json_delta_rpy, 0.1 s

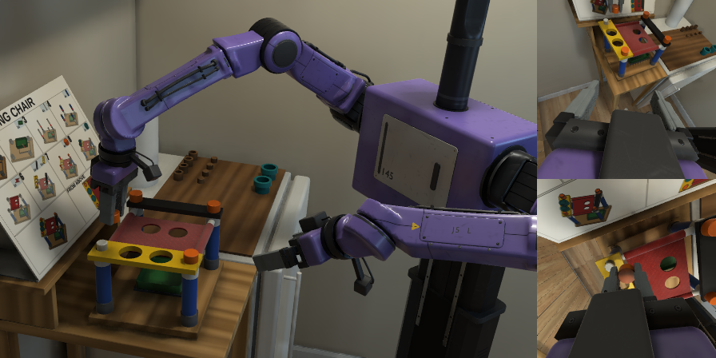R 641 -299 1081, 6 -10 -99, -80 -60 1, 28. L 474 46 1139, 20 -79 -57, -97 -24 0, 94. Base. Camera 1059 785 1735, -53 -72 -44, -82 56 7

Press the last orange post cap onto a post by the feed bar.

{"right": {"position": {"x": 5.7, "y": 3.7, "z": -3.5}, "rotation": {"roll": -0.1, "pitch": -0.5, "yaw": 0.3}, "grip": 0.00}}
